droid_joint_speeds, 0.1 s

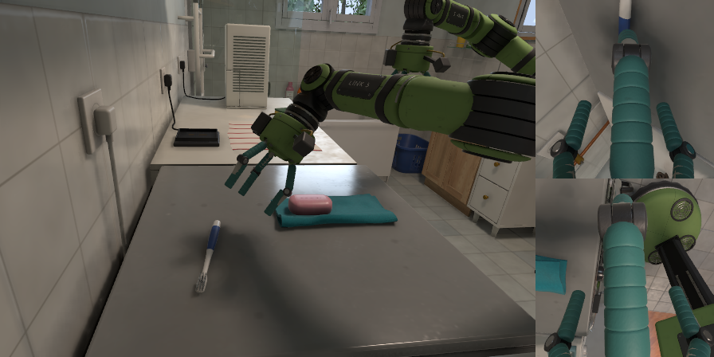R joints 122 4 -95 71 -59 98 -112, 453 38 179, 0 0 -100, 0 -100 0, 102. L joints 117 60 -118 86 62 -90 8, 544 526 80, 21 63 -75, -19 -73 -66, 80. Torso joints 587. Camera 212 927 338, 54 -74 -40, -80 -60 5

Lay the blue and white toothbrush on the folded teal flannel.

[0.00, 0.00, 0.00, 0.00, 0.00, 0.00, 0.00, 0.00, -0.33, -0.46, 0.10, -1.41, 0.37, 0.09, -0.38, 0.25, 0.000]
